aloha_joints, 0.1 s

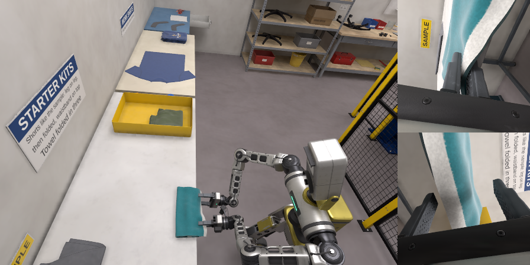R joints 60 38 -120 96 -46 -85 41, 515 -190 804, 100 -2 3, -3 1 100, 80. L joints 72 -2 -127 86 -5 -91 38, 512 -34 810, 98 -2 -19, -19 -1 -98, 9. Torso joints 375. Base. Camera 663 496 2010, -9 -72 -68, -99 3 11
[1.258, -0.028, -2.223, 1.501, -0.088, -1.581, 0.658, 0.08, 1.038, 0.657, -2.097, 1.677, -0.800, -1.481, 0.710, 0.73, 0.375, 0.000, 0.000, 0.000]

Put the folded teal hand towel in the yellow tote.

[1.258, -0.029, -2.223, 1.498, -0.088, -1.580, 0.659, 0.04, 1.044, 0.662, -2.095, 1.689, -0.798, -1.481, 0.703, 0.69, 0.375, 0.000, 0.000, 0.000]
